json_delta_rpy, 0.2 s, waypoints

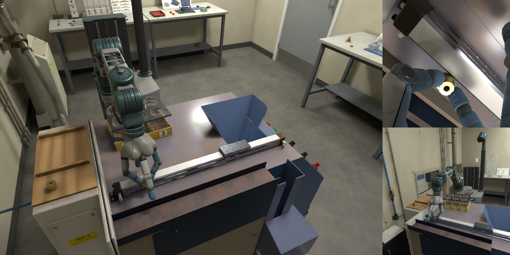R 769 -54 70, 26 0 -97, -1 100 0, 14, tips 0 -16 157, 98 0 156, 0 17 157, -97 0 156. Base. Camera 1316 -131 696, -72 32 -62, 40 92 1

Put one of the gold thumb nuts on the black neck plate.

{"arm": {"position": {"x": -6.0, "y": -0.1, "z": 1.1}, "rotation": {"roll": 0.0, "pitch": 0.1, "yaw": 0.0}, "grip": 0.00, "thumb": {"thumb_x": 0.0, "thumb_y": 5.8, "thumb_z": -3.0}, "index": {"index_x": -0.2, "index_y": 0.0, "index_z": 0.1}, "middle": {"middle_x": 0.0, "middle_y": -10.5, "middle_z": -5.0}, "ring": {"ring_x": -0.1, "ring_y": 0.0, "ring_z": -0.1}}, "base": {"forward": -0.1, "left": 0.0, "turn_left": 0.0}}
